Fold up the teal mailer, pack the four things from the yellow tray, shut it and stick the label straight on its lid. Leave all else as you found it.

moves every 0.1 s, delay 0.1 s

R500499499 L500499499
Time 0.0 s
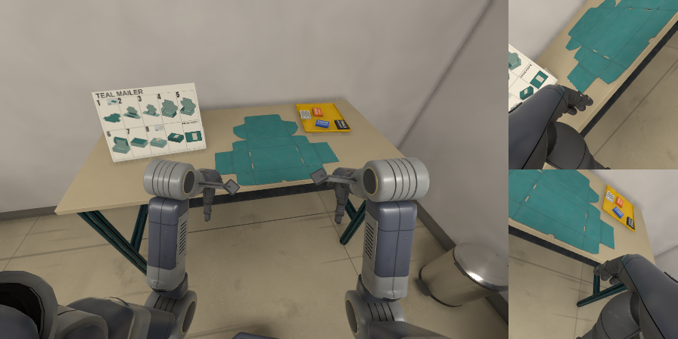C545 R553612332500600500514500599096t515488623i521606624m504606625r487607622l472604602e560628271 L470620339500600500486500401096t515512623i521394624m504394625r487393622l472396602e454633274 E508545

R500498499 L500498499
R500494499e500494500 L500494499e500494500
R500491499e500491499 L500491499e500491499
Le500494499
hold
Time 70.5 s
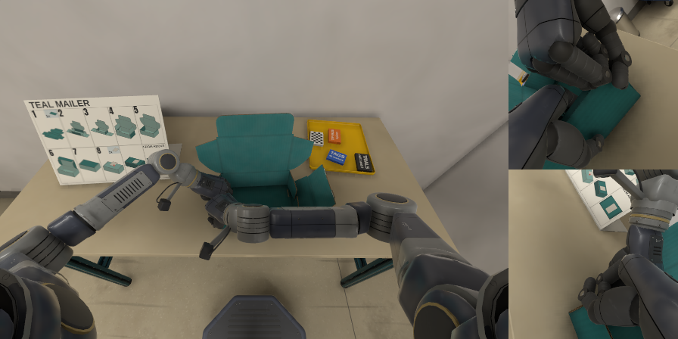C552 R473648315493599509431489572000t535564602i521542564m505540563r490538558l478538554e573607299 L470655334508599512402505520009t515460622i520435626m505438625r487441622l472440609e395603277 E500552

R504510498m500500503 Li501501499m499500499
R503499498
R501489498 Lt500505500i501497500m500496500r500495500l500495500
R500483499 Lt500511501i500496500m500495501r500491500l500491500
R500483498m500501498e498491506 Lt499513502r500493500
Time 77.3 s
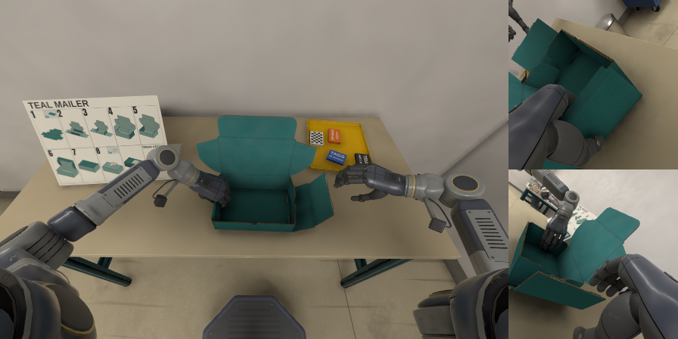C552 R567631329447582522425443532054t515513624i521583626m504581625r488581622l473580609e609609237 L469655334507599511404504527003t514460623i519440624m505443624r487445622l472443609e394602278 E500552

R492544503505494514500t500502500i500495500m500495500r500496500e482520520
R484538507505488515500t500498500m499500500e488512539
R478527511504483514500t501503499i500497499m500500499 Lm500512493
R478508512502480511500t500502500i500499500m500501500
R479492510501480508500t500499500i500501500m500502500r500502500l500502500
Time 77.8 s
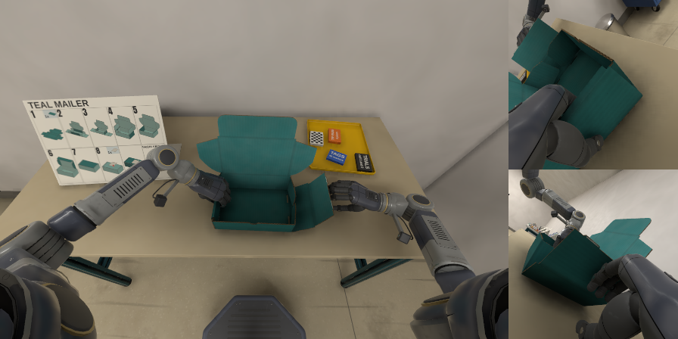C552 R559651331424563517439422514039t515519624i521574625m504573625r488573622l473575609e600617252 L469655334507599511404504527003t514460623i519440624m505443624r487445622l472443609e394602278 E500552

R477483506501488506500t500498500
R474481501501496506500t500498500 L500499498
R473484499500500506500m500502500e494506497
R473489499500501506500e493506498
R472493500500500505500m500501500e492507499
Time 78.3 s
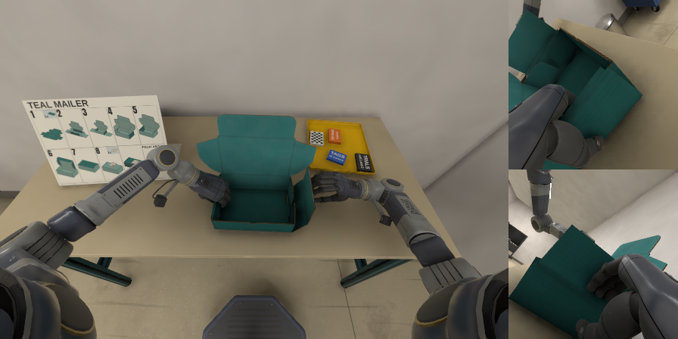C552 R546643334414552502448414501040t515519624i521574625m504575625r488575622l473577609e597616265 L469655334507599511404504527003t514460623i519440624m504443624r487445622l472443609e394602278 E500552

R472496500500500503500t500498500i501503500m500501500r500503500l500502500e492507500
R476497500500500500500i501504500m500501500
R480497499500500495500r500502500l500502500 Lt501476489i502519492
R484498499500500487500i500502500
R486500499500500479500t500497500i500502500m500505501r500502500l500503500 Li500517493
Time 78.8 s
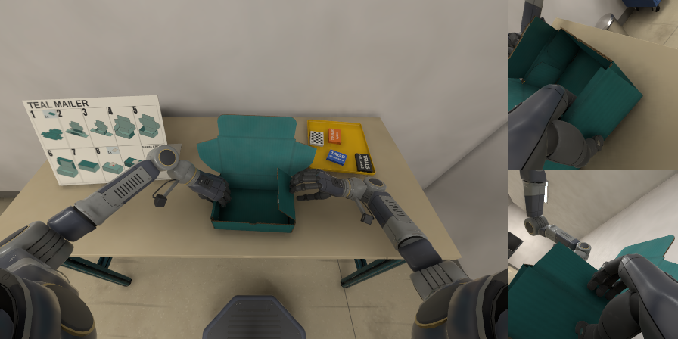C552 R532641334414551502450414501044t515517624i521577625m504575625r488577622l472579609e594618263 L469655334507599511404504527003t514460623i520440624m504443624r487445622l472443609e394602278 E500552

R489502499499501473500e520483501 Li497515494
R490504499500500470500t500501500i499500500m500501500r500497500l500497500e523476508
R491507499503497467500t501507500i499496500m500497500r500494500l500493500e522469519 Li499517493
R492509498506494464500t501510500i500495500m500496500e519462530
R495511497508491465500t500507499e513461534
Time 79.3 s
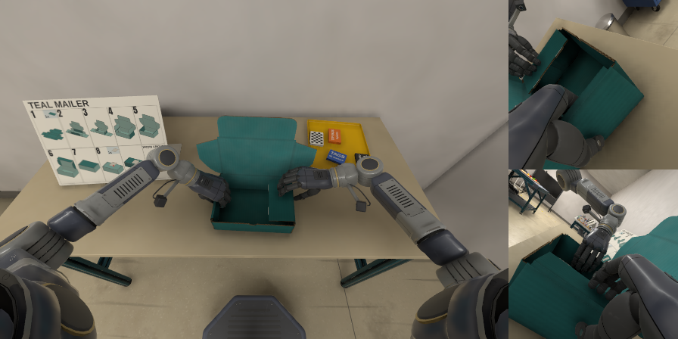C552 R527644334450587502413450499046t515517624i521578625m504579625r488576622l472577609e605608267 L469655334507599511404504527003t515460623i521440624m504444623r487445622l472443609e394602278 E500552

R499512497509490470500t500505499i500496500m500497500r500497500l500498500e505465533
R503512496509489480500t500504499i500496499m500496499r500497500l500497500e501477522
R506511495507490489500r500497500
R505508495503494497500t500503500i500496500m500498500r500498500l500498500
R504506496500497501500
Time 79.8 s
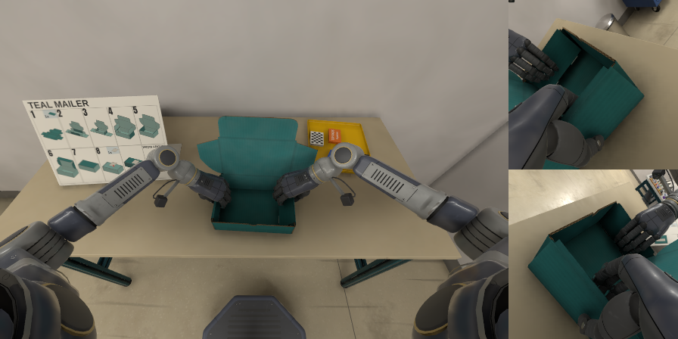C552 R529651333494599512402497478033t516526623i520575625m504573624r488570622l472572609e609592280 L469655334508599511404504527003t515460623i521440625m504443623r487445622l472443609e395602278 E500552

R504505497500499502500t500501500
R503505498
R502506498t500501500m500499500 Lm500513493
R502508499t500502500i501493500
R502508499t500503499i501493499
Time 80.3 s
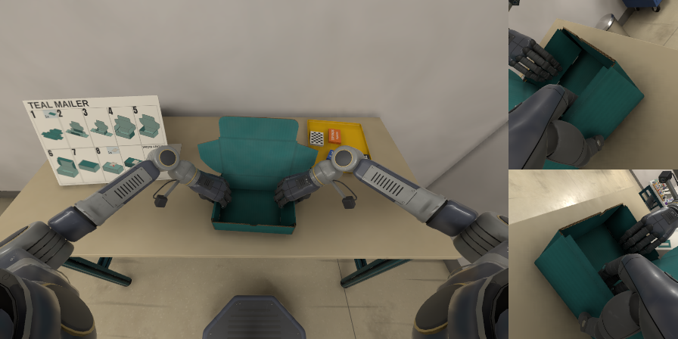C552 R529653332492599513403495476031t516528623i520576625m504572625r488569622l472571609e608594279 L469655334508599511404504527003t515460623i521440625m504443623r487445622l472443609e395602278 E500552

R503507499t500504499i501492499m500499500 Lm503511494
R503506499t500504499i500492499
Rt500506499i500490499m500496500r500497500l500497500
Rt500507498i500489498m500496499 Lt500477489m501513492
Rt500508498i500489498m500496499r500497500l500497500
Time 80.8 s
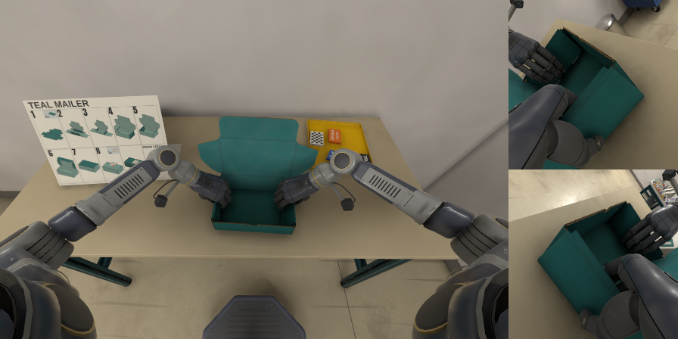C552 R529655332492599512403495476025t516532622i520574625m504570625r488569622l472571609e608596278 L469655334508599511404504527003t515460623i521440625m504443623r487445622l472443609e395602278 E500552

Rt501509498i500488498m500496499r500498500
Rt501510497
Rt501511497i500487498r500499500l500499500 Lt500484494i500512496m500509496
R501501500t501513496i500487497m500496499r500498500l500498500 Lt500496499i500503499m500502499
Rt502514496i500486497 Lt500501500i500499500m500499500r500499500l500499500
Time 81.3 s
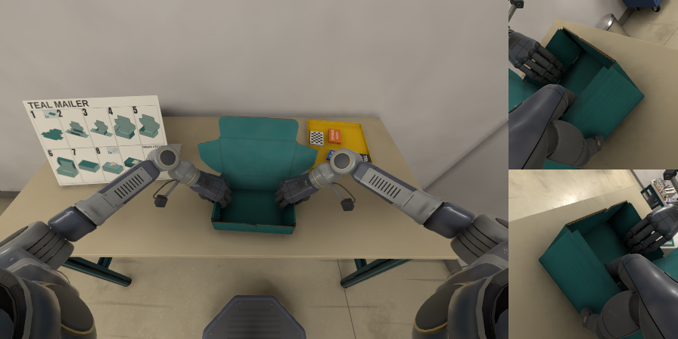C552 R529655332492599512403495476020t516534622i521571625m504567624r488565622l472568609e608596278 L469655334508599511404504527004t515460623i521440625m504443623r487445622l472443609e394602278 E500552

Rt502514495i500485497m500496499l501498500 Lt500502500i499498500m500498500r500497500l500497500
Rt502515494i499484496m500496499r500499500 Lt499503500i500497500m500497500r500496500l500496500
Rt502517494i499484496m500495499r500499500l500498500 Lt499507500i500495500m500495500r500493500l500493500
Rt502517494i499484496 Lt500517500i500485499m500486500r500487500l500484500
Rt503518493i500483495r500499500 Lt500515501i499484499m500483500l500486501
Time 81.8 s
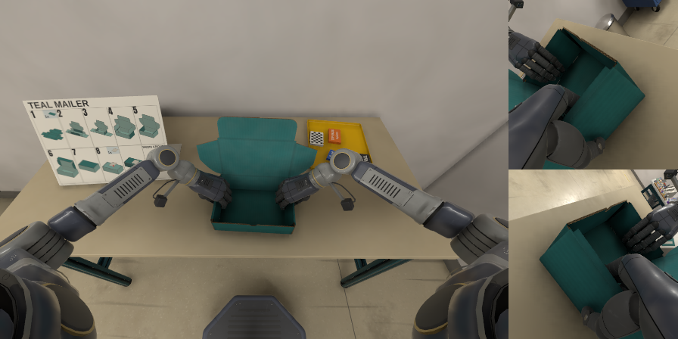C552 R529655332492599512403495476015t515537622i521569625m504565624r488563622l473565609e608596278 L469655334508599511404504527013t515465623i521434625m504438624r487440622l472438609e394602278 E500552

Rt503519492i499482495m501494498r500498500l500499500 Lt500511501i499486499m500485500r500490500l500490500
R500500499 Lm500493501r500494500
Rt504520491i499481494 L500496499i500497500m500502501
Rt504521491i500481494m500494498l500499500 L500486499i500500501m500505501r501498500
Rt504522491i500481494r500499500 L500474499i500503501m500506500e494488505
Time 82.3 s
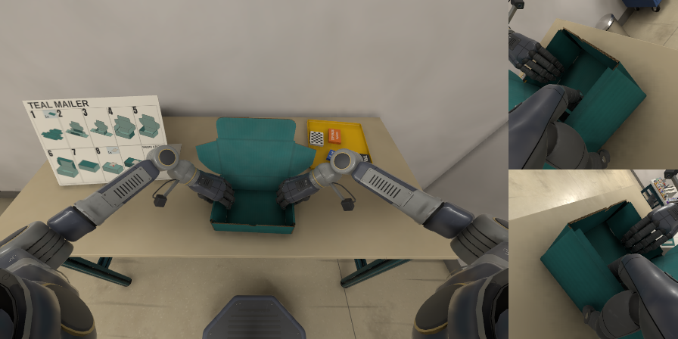C552 R529655332492599512403495476011t515539621i520567625m504563624r488561622l472563609e608596278 L469654334508599511404504527047t514480624i520416624m504420625r487426622l472424609e394602278 E500552

Rt504522490i499480493m500493497l500499500 L499463499i500507501e492483507
Rt505522490i499479493m500493498r500498500l500498500 L501456498i501509500m500504499e493481508
Rt505520490i499479492m500492497 L507454498500499500500e495480511
Rt505521490r500498500l501498500 L516459494499495499500t501500500m500501500e498483511
Rt505522489i498479492 L531474484497484499500i500501500m500499500
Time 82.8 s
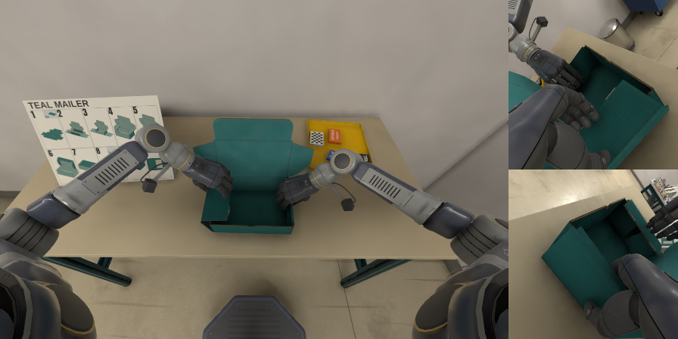C552 R529655332492599512403495476004t515543621i522564625m504560624r488559622l472561609e608596278 L470634334507599512404504527040t514481624i521425625m504427625r488425622l472424609e391593282 E500552

Rm500493498l500499500 L544488477496474499500
L548496473496470498500
Rt506523488i499479492m501492497r500499500l500499500 L548498472496470498500e516515510
L547499472496471498500e527523515
L544499475496472497500e533522518
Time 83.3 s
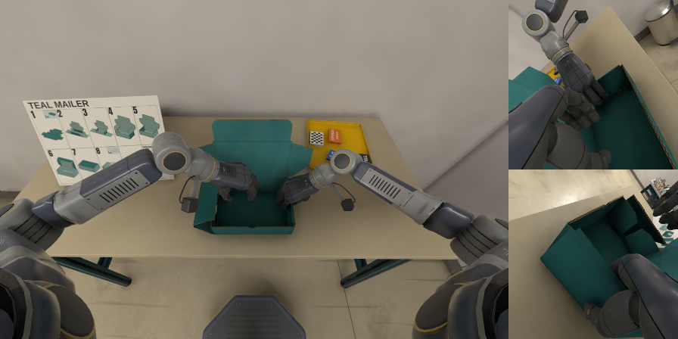C552 R529655332492599512403495476003t515543621i521563625m504560624r488558622l472559609e608596278 L492627322505600508402506481040t515481624i521426625m504426625r488425622l472424609e394594286 E500552

L537498479497476497500
L528498483497481498500
L515498491499490499500
Rt506524488i498478491m500492496r500498500l500499500 L504499497500497499500
L499500499
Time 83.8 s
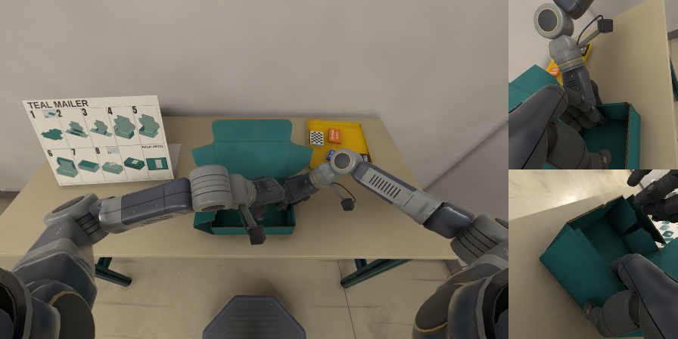C552 R529655332492599512403495476003t515543621i522563625m505560624r488557622l473559609e607596278 L509626312506600504416507446040t515481624i521426625m504426625r488425622l472424609e410602294 E500552

L498500499500500500500
Rm500492497r500495498
Li500499500
Lt518491500i500488501m500493502r499499500
Lt542473492i502464495m500477504r499488501l499495500
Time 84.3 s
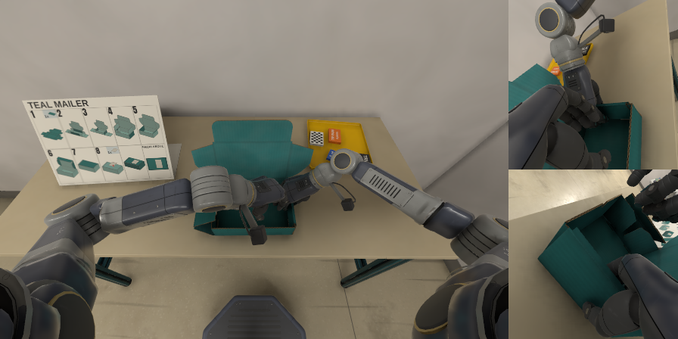C552 R529655332492599512403495476003t517542621i524562625m504559624r487555622l472558609e607596278 L510626312506600504417507445040t515481624i521426625m504426625r488425622l472424609e410602294 E500552

Lt550452476i504443480m500445495r497465498l495480496
Ri496477491r501497499 Lt533439460i505448473m500433478r496449488l491469489
Lt501441457i503470479m500452478r496447476l490464480
Lt485460470i502489490m500479485r498471483l494477484
Ri493477489 Lt487481486i501497497m500495495
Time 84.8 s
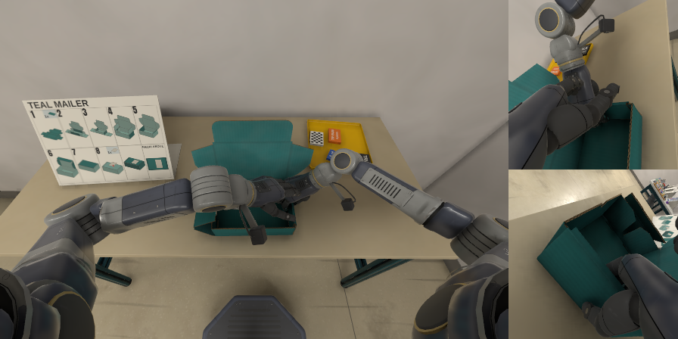C552 R529655332492599512403495476003t518542622i526562626m504558624r488555622l472558609e607596278 L510626312506600504417507445042t571415587i526362602m504355611r483371612l463392599e410602294 E500552

Lt495498500i500518513m500508506r500503502
Ri497478490 Lt501513513i496570516m501557520r502533517l501510507
Ri504484494 Lt494524522i494595482m501600495r505583506l507548515
Lt481532522i495573450m501592453r507595463l515577490
Ri501482493 Lt477523515i498528450m502549440r505562439l514566459
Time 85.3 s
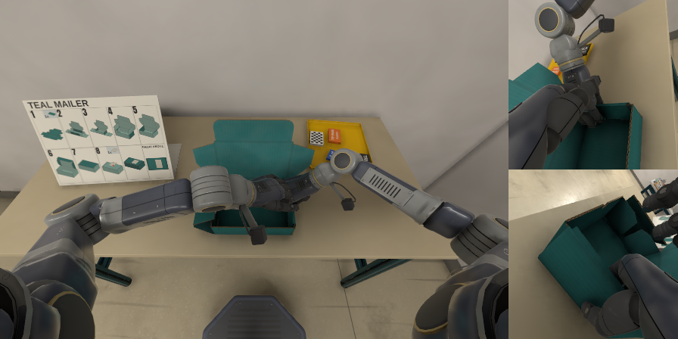C552 R529655332492599512403495476002t519542622i519560625m504558624r488555622l472558609e607596278 L509626312506600504417507445000t555414592i522447601m503434617r486424618l465414604e410602294 E500552

Lt484512506r502519455l513530452
Rt501525487r500498499 Lt493505501m500500488
Lt499504501m500499496r500499494
L502502499500499500500t500504501
L510508498500496500500
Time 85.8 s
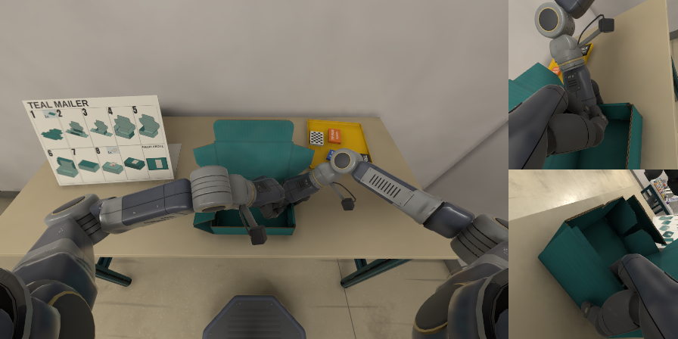C552 R529655332492599512403495476002t518542622i518561625m504558624r488555622l472558609e607596278 L510626312506600504417507445000t535432601i521458564m505460565r490464562l478463555e410602294 E500552

L518514497500492500500
Rt500524488 L526520497500488500500t499500500
L531524496500486500500
L528522496501488500500e533512504
L520516496501491500500
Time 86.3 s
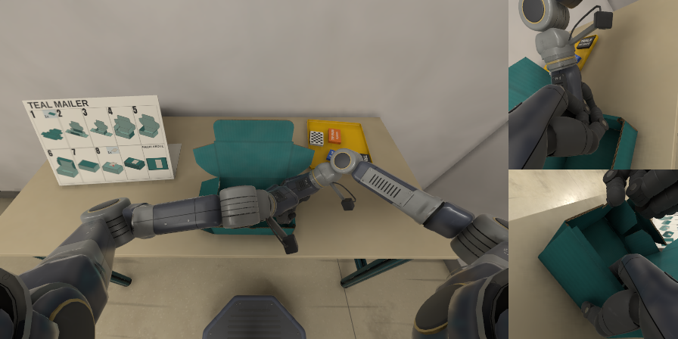C552 R529655332492599512403495476002t518542622i518561625m504558624r488555622l472558609e607596278 L522636311505600504429507430000t535435602i521458564m505459564r490463559l478463555e427610296 E500552

L509508498500495500500
L502501499
Rt499524488i502481492
hold
L499502498
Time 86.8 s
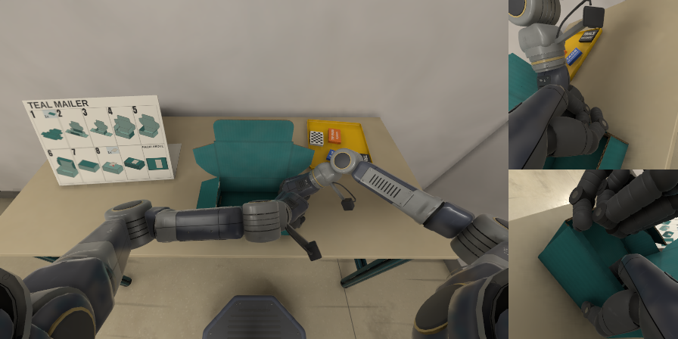C552 R529655332492599512403495476002t518542622i519561625m504558624r488555622l472558609e607596278 L526639310504600505434507426000t535435602i521458564m505459564r490463559l478463555e431611296 E500552

L499512495500499500500
Rt497524488i498480492 L499521493
L499520494
L499514497
L498511499
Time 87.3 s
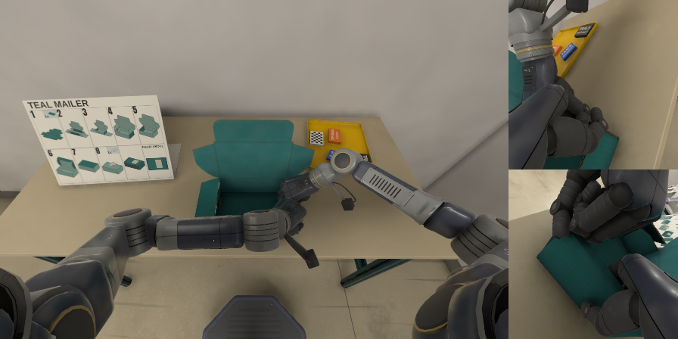C552 R529655333492599512403495476002t518542622i520561625m504558624r488555621l472558609e607596278 L526646308504600505434507425000t535435602i521458564m505459564r490463559l478463555e429614293 E500552

L497514499500499500500e496501496
Rt497524488r500497498 L496517499499499501500e496501497
L496519499e497503496
L496520499
Rt497517493i500486495m500495498 L496521499
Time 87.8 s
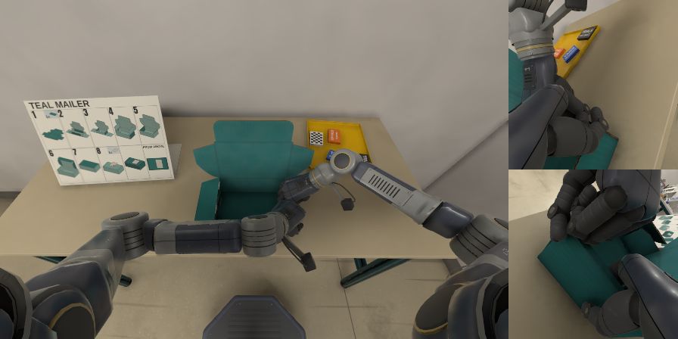C552 R529656333492599513403495476002t518542622i520561625m504558624r488555621l472558609e607596279 L526648310507599509435511425000t535435602i521458564m505460564r490463559l478463555e428615292 E500552

Rt499505498i500496498m500499499r500499500 L496521499t498499499
Rt500499500i500501500m500501500r500501500l500501500
Rt500498500i500502500m500502500r500502500l500503500 L496521499
hold
hold
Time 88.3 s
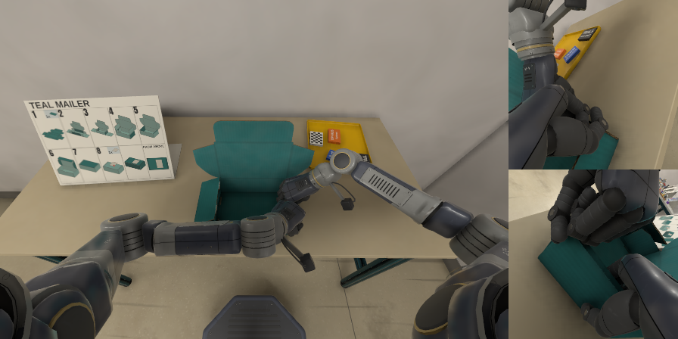C552 R529656333492599512403495476007t518540622i519563625m504560625r487556621l472559609e607596280 L526648310508599510435512425000t535435601i521458564m505460564r490463559l478463555e428615292 E500552

L496519499
L497515498
Ri500499500m500499500 L498509498t498500500
Ri500498500 L499498499
Rt500494500i500503500m500504500r500508500l500507500 L500488499t498500501
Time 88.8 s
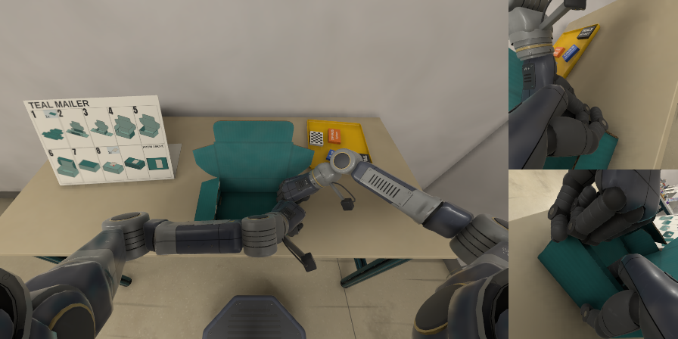C552 R529655333492599512403495476008t518539622i519563625m504560625r487557621l472561609e607596279 L526647309506600508435510425000t535435601i521458564m505460564r490463559l478463555e428615292 E500552

Rt498490501i501503500m500506500r500510500l500508500 L500482499
Rt498489502i502504500 L499484497t500499500
Rt498493502i501501500 L499489497t501499500
L500493499
hold
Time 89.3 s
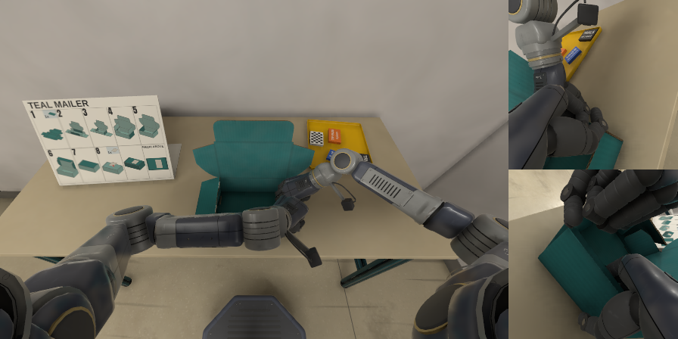C552 R529655332492599512403495476024t516528624i521567626m504566625r487567621l472569609e607596278 L526640308505600506435507425000t535435602i521458564m505459564r490463559l478463555e431613294 E500552

hold
hold
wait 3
L499500498
hold
R499499498 L499500499
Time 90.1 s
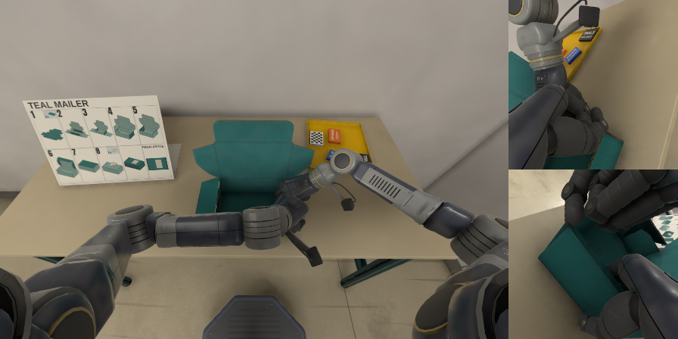C552 R529655332492599512403495476024t515527624i521566625m504566625r487567621l472569609e607596278 L526640308505600506435507425000t535435603i521458564m505459564r490463559l478463555e431613294 E500552

hold
hold
R497500495500496499500 L492490497e495495504
R494499491500493499500t500506500i500495500m500497501r500497500l500495500 L482478496500501500500e487492504
R495499492500495499500m500496501r500496500 L462472501501505499500e462490494
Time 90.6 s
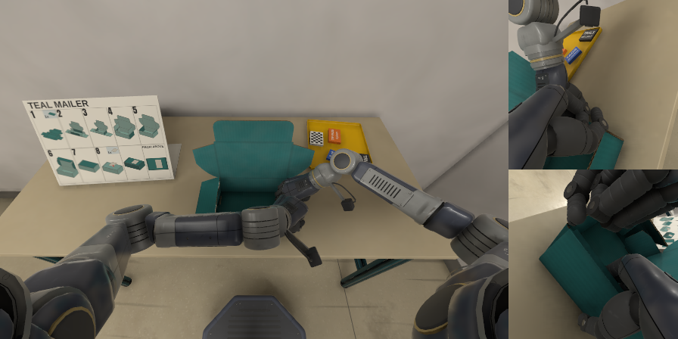C552 R529655331492599512404495474024t515527624i521566625m504566625r487567621l472569609e607595279 L525639308505600505435507425000t535435603i521458564m505459564r490463559l478463555e430612295 E500552

R497499496t500506500i500494500m500495500r500496500l500494500 L444470505503509497500e437487479
Rt500505500i500494500m500494500r500496500l500494500 L436471507503511496500e426481466
Rt499502500i500494500m500494500r500496500l500494500 L436474508503512497500e427475456
Rt499499500m500495500r500496500l500494500 L441480509504511496500e434473445
Ri500499499m500494499r500496500l501494500 L446486509504510494500e443468437
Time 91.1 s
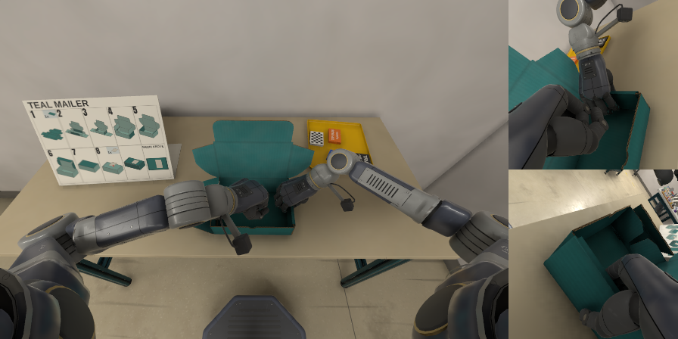C552 R528655330492599512405496469010t516533625i521559626m504558626r487561621l472560610e607595279 L497623311511599509424514437000t535435603i521458564m505459564r490463559l478463555e399603281 E500552

Rm500494499r500496500l501495500 L448491509503510493500
Rt500509497i500495498m500499499r500492500l500496500 L450497511504509491500
Rt502523492i500487496m501497498 L453502513506508488500
Rt504534485i499481493m501494496 L453505513506508487500e511524449
Rt504534484i498479491m501492496 L447508515507510486500e530547463
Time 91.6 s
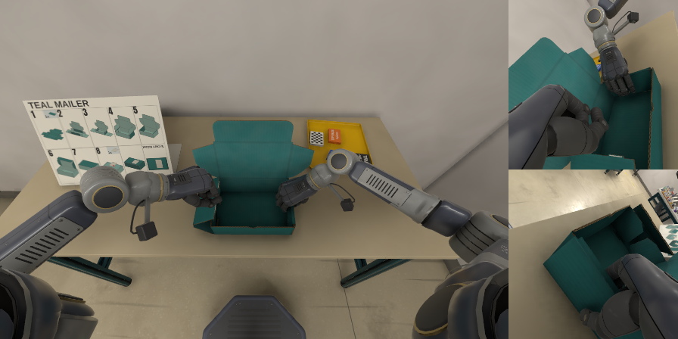C552 R528655330492599512405496470005t516536624i521557626m504553624r487551621l472552610e607595280 L467620319531594515418534454000t535435603i521458564m505459564r490463559l478463555e381597240 E500552

Ri498477490m500491495r500499500 L440510516509512483500e532544483
Rl501499500 L442510515509511482500e519525502
Rt502534483i493481491r502493497l501498499 L450509513507510485500e506510516
Rr502492496 L468506508505507491500e500503517
L489503503
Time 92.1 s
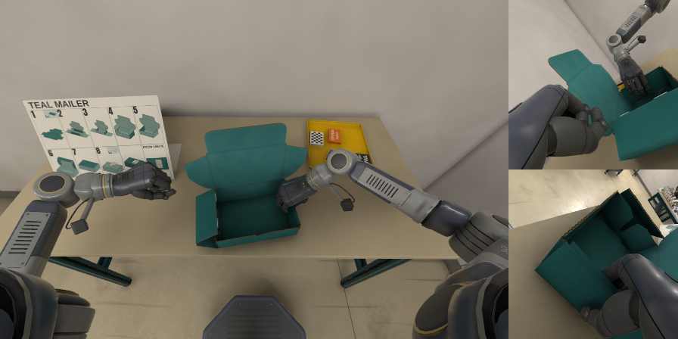C552 R528655330492599512405496469003t515536624i522555626m503553624r487552622l472551609e607595280 L440624327559579520426562474000t535435603i521458564m505459564r490463559l478463555e390610238 E500552

L500500499500502500500
L502499498
hold
hold
L501500500
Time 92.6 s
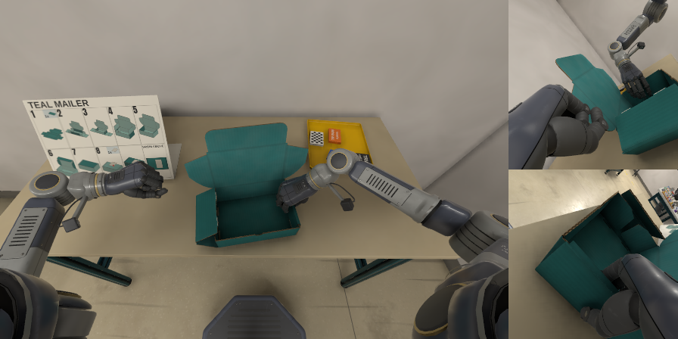C552 R528655330492599511405496469003t516536624i524555626m503553624r488551622l473550609e607595280 L437624328562576520427565478000t535435603i521458564m505459564r490463559l478463555e390610240 E500552

R501500500 L502501500
hold
Rt504534483i496479490m502490495l501499500
hold
hold
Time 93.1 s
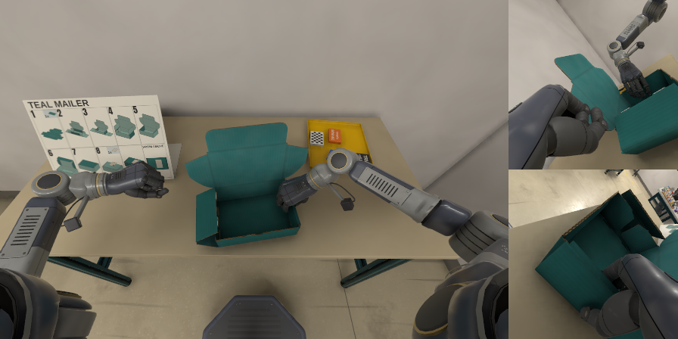C552 R528655330492599511405496469003t516536624i521555626m504553624r488551622l473550609e607595280 L437625328562576519427564478000t535435603i521458564m505459564r490463559l478463555e390610240 E500552

Lt499500500i500501501
Lt499507506i499506514m500502505r500500501
Lt496526519i500499542m500499526r500505513l501502506
Rt503533484i500480491l499501500 Lt490549523i501468559m499470554r499487549l501501529
Lt483563514i504433545m499447553r497448561l498476551
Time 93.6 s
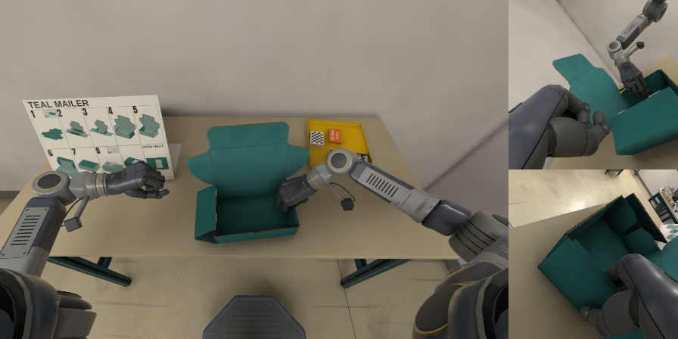C552 R528655330492599511405496469003t516536624i520556625m505553624r488550621l474550609e607595280 L437625328562576519427564478000t534444611i518464581m505462573r490465562l478464556e390610240 E500552

Lt487544504i503442518m499439531r498430545l492437542
Lt490529496i498466498r499450515l493434517
Lt495514497i498489497m500481500r500480500l498462497
Lr500489498l501489495
Ll500494497
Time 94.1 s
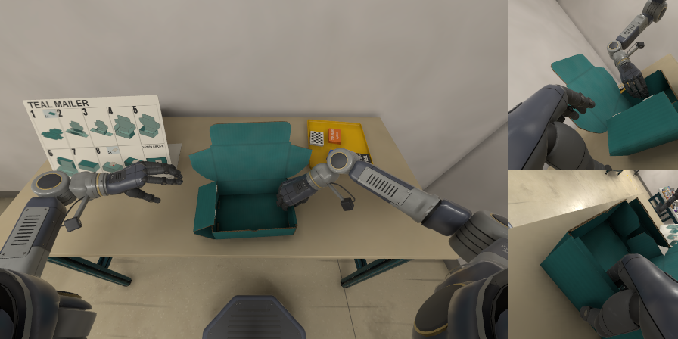C552 R528655330492599511405496469002t517537624i517556625m505553624r488549621l473551609e607595280 L437625328562576519427565478096t516508624i522398625m504397626r488401623l472402606e390610240 E500552

Lm500499500l499494497
Rt501532484l500499500 Ll499494497
hold
hold
hold
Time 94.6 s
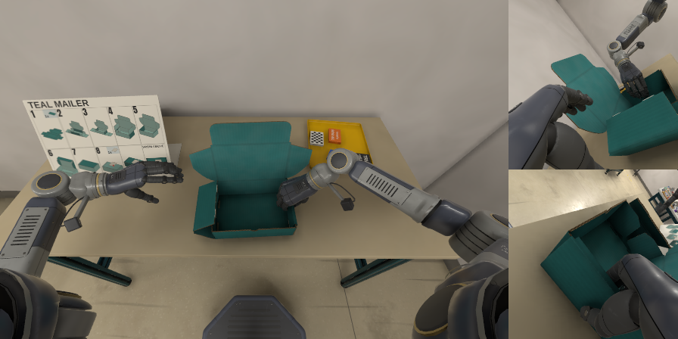C552 R528655330492599511405496469002t517537624i517556625m505553624r488549621l472550609e607595280 L437625328562576519427564478096t515512623i521394624m504394626r488393622l472396602e390610240 E500552

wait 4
Rt500532484i502479490l500501500
hold
hold
Rt499532484i499480490m500491495
hold
hold
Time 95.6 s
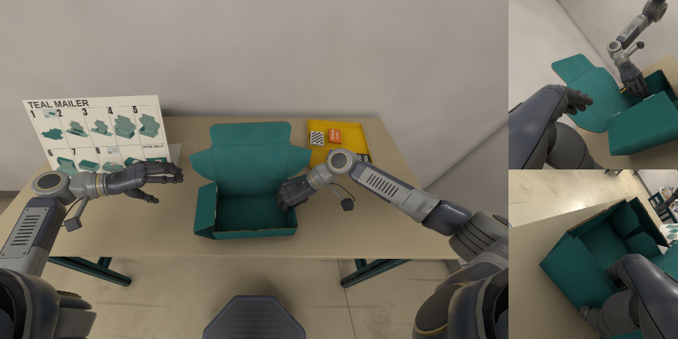C552 R528655330492599512405496470002t517537624i519556625m504553624r488549621l472551609e607595280 L437625328562576519427564478096t515512623i521394624m504394626r488393622l472396602e390610240 E500552

hold
Rt499531484i502478490l500499500
hold
hold
Rt498531485i500479491r500496498l500501500
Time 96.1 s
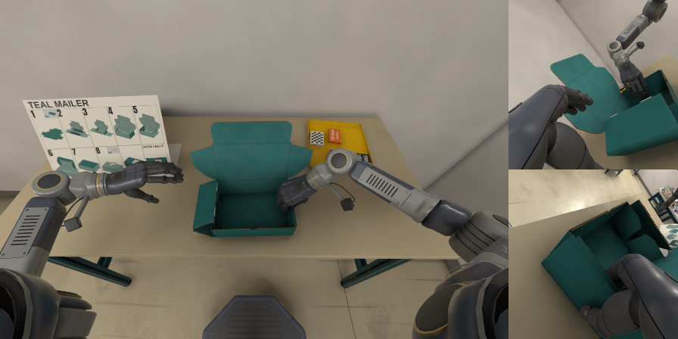C552 R528655330492599512405496469002t517537624i520556626m504553624r488549621l472550609e607595280 L437625328562576519427564478096t515512623i521394624m504394626r488393622l472396602e390610240 E500552

hold
hold
Ri503478490r501496498l501499500
Rt498531485i503477489
hold
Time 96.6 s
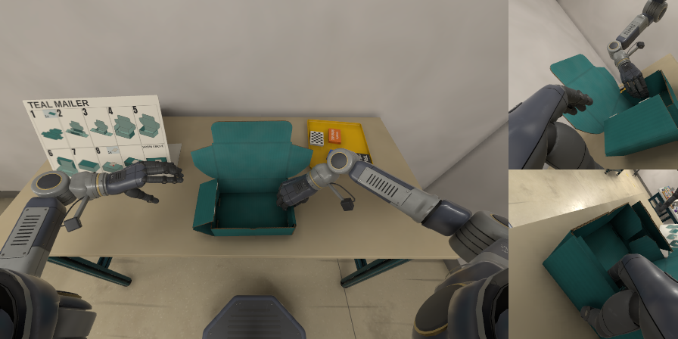C552 R528655330492599512405496469002t516537624i518556626m504553624r487549621l473550609e607595280 L437625328562576519427564478096t515512623i521394624m504394626r488393622l472396602e390610240 E500552

Ri500478490
Ri499480491l500501500
hold
Ri500479490
Rt498531485i503477489
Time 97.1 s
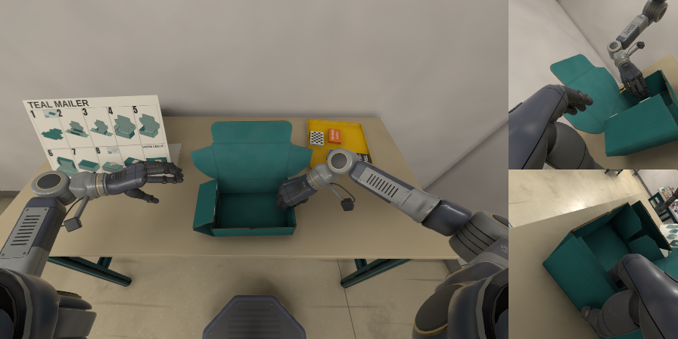C552 R528655330492599512405496469002t515537624i516556625m504553624r487549621l473550609e607595280 L437625328562576519427564478096t515512623i521394624m504394626r488393622l472396602e390610240 E500552

hold
Ri499480491
hold
hold
Ri497482492
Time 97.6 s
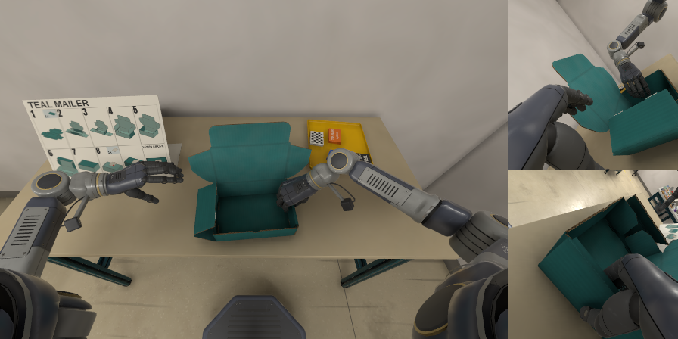C552 R528655330492599512405496470003t517536624i523556626m504553624r487549621l473551609e607595280 L437625328562576519427564478096t515512623i521394624m504394626r488393622l472396602e390610240 E500552

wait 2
L501500499t500498501i500502501r500501500l500501500
L502504498500501498500t500495501i500506501m500504499r500505500l500503502
L504510497501503496500t500491501i500510501m500509499r500509500l500506503
L505515496502505494500t500486501i500511500m500511500r500511500l500507504
L506517496502506492500i500508499m500513500r500511500l500507503
